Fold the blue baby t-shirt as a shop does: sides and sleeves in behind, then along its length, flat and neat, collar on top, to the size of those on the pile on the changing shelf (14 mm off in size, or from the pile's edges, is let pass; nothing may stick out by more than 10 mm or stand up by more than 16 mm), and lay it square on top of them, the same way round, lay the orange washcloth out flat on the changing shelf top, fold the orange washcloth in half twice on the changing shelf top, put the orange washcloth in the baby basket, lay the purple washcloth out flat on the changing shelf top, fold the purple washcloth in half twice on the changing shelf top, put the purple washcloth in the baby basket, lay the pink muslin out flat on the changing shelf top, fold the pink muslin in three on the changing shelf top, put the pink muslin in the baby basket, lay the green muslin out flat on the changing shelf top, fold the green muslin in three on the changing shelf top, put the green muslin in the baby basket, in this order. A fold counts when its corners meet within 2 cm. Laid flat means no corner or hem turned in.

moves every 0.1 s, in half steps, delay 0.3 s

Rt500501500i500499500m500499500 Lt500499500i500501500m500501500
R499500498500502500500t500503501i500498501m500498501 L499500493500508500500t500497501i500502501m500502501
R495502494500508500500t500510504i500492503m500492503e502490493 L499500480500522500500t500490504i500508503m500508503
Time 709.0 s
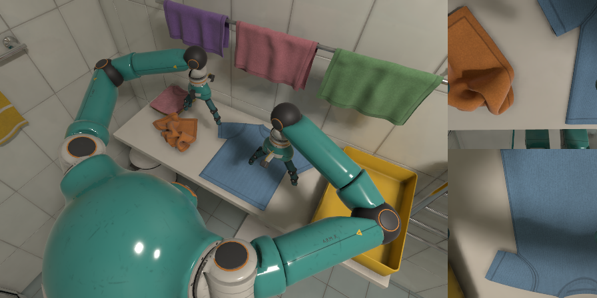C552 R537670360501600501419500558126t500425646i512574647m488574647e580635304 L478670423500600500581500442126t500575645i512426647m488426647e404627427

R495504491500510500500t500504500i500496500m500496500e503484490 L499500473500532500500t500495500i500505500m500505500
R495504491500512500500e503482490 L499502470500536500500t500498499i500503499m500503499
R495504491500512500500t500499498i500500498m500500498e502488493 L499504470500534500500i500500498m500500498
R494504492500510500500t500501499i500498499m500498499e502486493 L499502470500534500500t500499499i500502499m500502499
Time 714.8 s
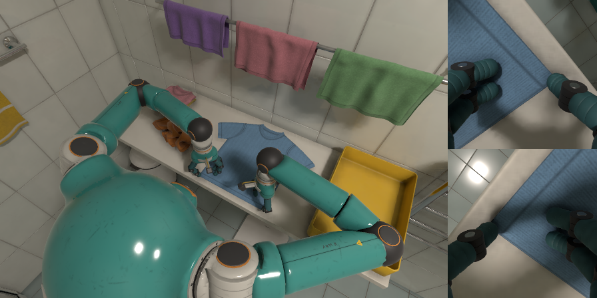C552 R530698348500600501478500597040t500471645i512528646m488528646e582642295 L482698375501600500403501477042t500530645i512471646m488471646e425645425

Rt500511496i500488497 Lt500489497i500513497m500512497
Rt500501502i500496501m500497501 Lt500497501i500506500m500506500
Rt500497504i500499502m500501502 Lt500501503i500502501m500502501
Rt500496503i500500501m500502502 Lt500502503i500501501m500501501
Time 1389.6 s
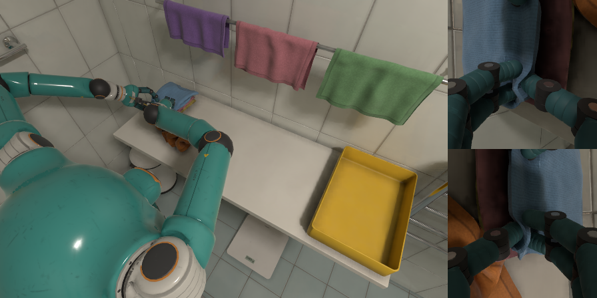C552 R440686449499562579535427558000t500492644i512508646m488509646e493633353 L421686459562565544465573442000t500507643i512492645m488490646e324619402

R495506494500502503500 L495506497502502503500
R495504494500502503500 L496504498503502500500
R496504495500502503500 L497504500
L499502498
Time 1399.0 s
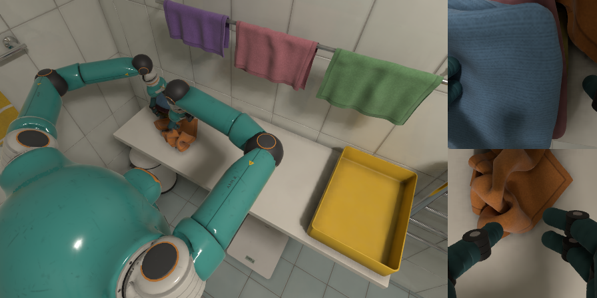C552 R461671414489591539569479569034t500474645i512526647m488525647e523622342 L435690459516597519438524425108t500563645i512438646m488437647e356631420

Lm500503501
Lm500503501
L500502500500500500500
hold
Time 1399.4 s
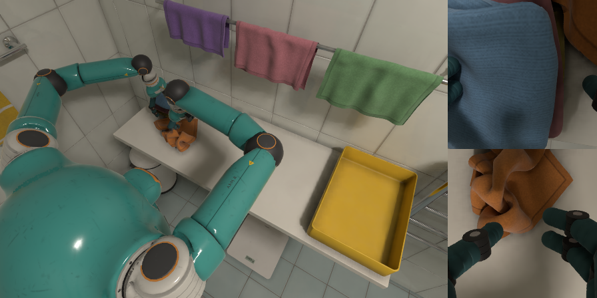C552 R461671414489591539569479569034t500474645i512526647m488525647e523622342 L435690459515597519439524424108t500563645i512438646m488438646e356631420

Lm500504501
L498490501t500499500i500501500m500503500
L500466500500498503500
L500448500498498504500t500498501i500502501
L502448499497498505500i500501500
L501458502495486504500t500497500
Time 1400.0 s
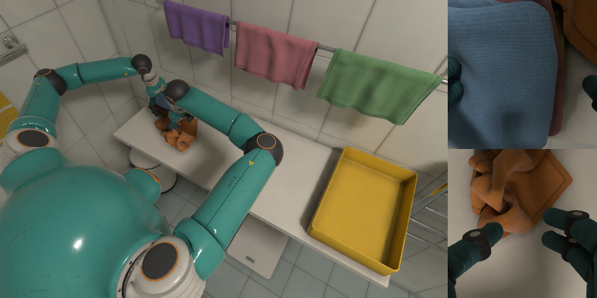C552 R461671414489591539569479569034t500474645i512526647m488525647e523622342 L434687459514597519439524424106t500562645i512439646m488440646e356629421

L501470502493460501500t500496501i500504501m500504501
L500480503488438497500t500499500i500502500m500502500
L498484504486430496500t500497500i500505500m500505500
L497488505485430497500m500504500
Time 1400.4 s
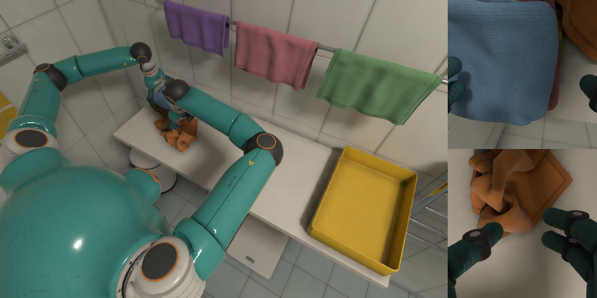C552 R461670414489591539569479569034t500474645i512526647m488525647e523622342 L434678459511598517445520419102t500560646i512440647m488441646e358626421

L497492505485430497500t500497500i500504500m500505500
L497496505488428497500t500492500i500505500m500505500
L495500504490426497500i500505500m500505500
L498502504493424501500t500492500i500505500m500505500
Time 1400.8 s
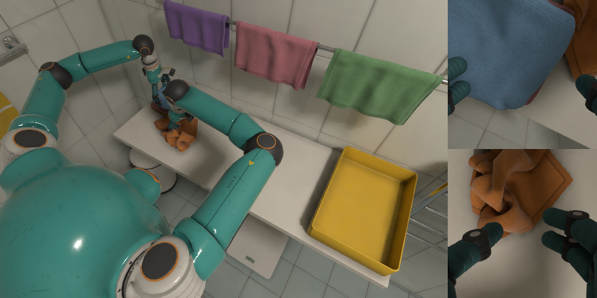C552 R461671414489591539569479569034t500474645i512526647m488525647e523622342 L434675459506599510493511401094t500556646i512445647m488446647e362626422

L498502504493422501500t500495500i500505500m500505500
R500500500 L497504505493422501500t500495500i500505500m500505500
L497508505493422501500t500501500i500505500m500505500
L499510506493434501500t500500499i500505500m500504500
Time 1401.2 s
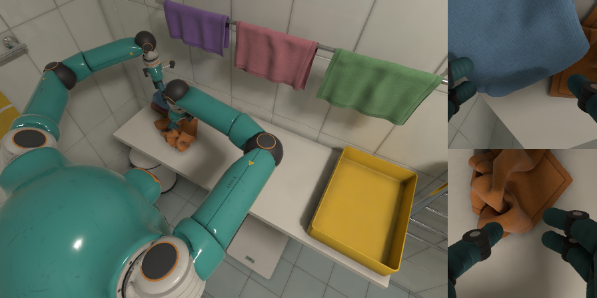C552 R461671414489591539569479569034t500474645i512526647m488525647e523622342 L433675460502600504553503415078t500547646i512451647m488452647e366626423

L500506503497464500500t500499500m500503500
L500502500500490500500t500497500
Lt500499500i500502500m500502500
Lt500494500i500506500m500506500
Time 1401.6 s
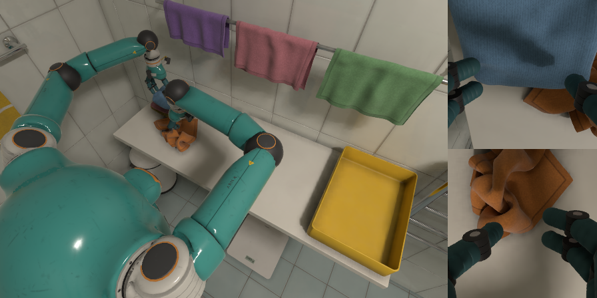C552 R461671414489591539569479569034t500474645i512526647m488525647e522622342 L433677461500600500585500447072t500546645i512457647m488457647e368627423

L500504500t500498500i500502500m500502500
L501516502i500499500m500499500
L501526502
L501528502
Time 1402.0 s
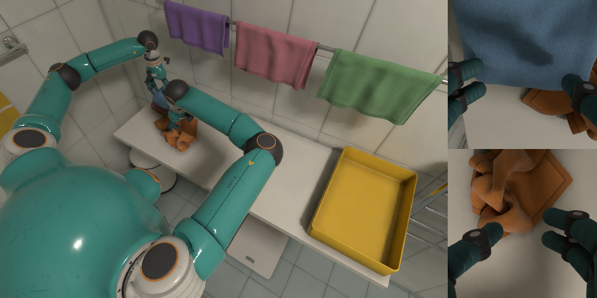C552 R461670414489591539569479569034t500474645i512526647m488525647e522622342 L432677461500600500585500447065t500542646i512460647m488461647e368627423

L500528503
L498530501
L500524500
L500512497
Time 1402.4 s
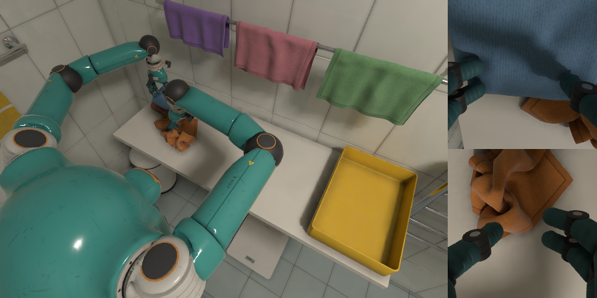C552 R461671414489591539569479569034t500474645i512526647m488525647e522622342 L433682461500600500585500447066t500542646i512459647m488459647e368629423

L496504495
L495504494t500501500
L495502494m500499500
L495502494
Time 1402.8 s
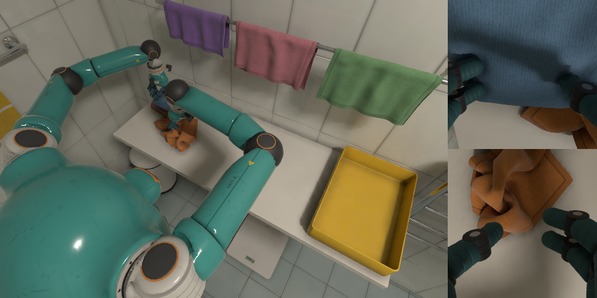C552 R461670414489591539569479569034t500474645i512526647m488525647e522622342 L433685461500600500585500447067t500542646i512459647m488459647e368631423

L494502492
L495502494
L495502494i500499500
L497502492
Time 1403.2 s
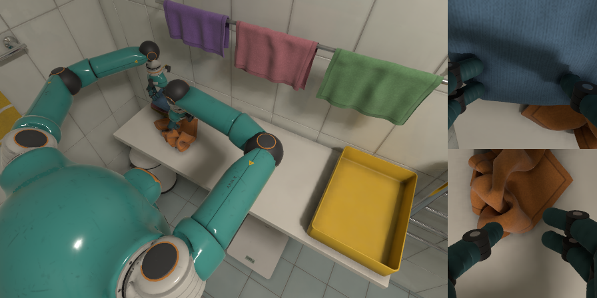C552 R461671414489591539569479569034t500474645i512526647m488525647e522622342 L432686460500600500585500447068t500543646i512459647m488458646e366631423

L497500492
L498500497
hold
hold
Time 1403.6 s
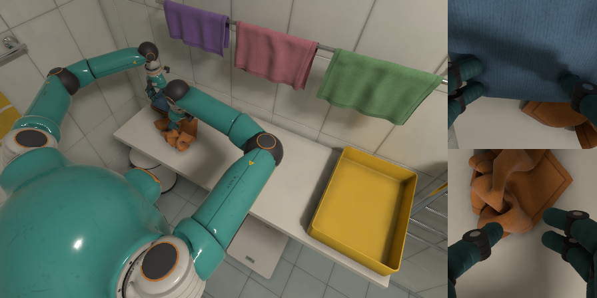C552 R461671414489591539569479569034t500474645i512526647m488525647e522622342 L431686459500600500585500447068t500543646i512458647m488458647e365631423

L500488500
L500474500
L500468500
L500468500
L500468500
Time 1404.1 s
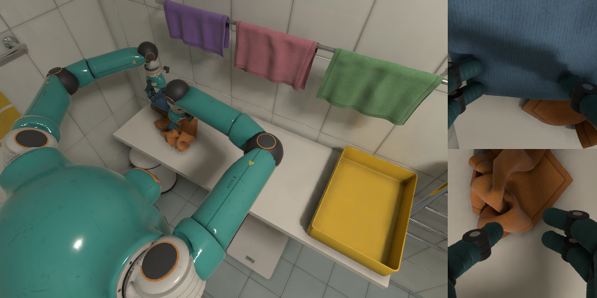C552 R461671414489591539569479569034t500474645i512526647m488525647e522622342 L431685458500600500585500447068t500543646i512458647m488458647e364631423

L500470500
L501482502
L500494500
hold
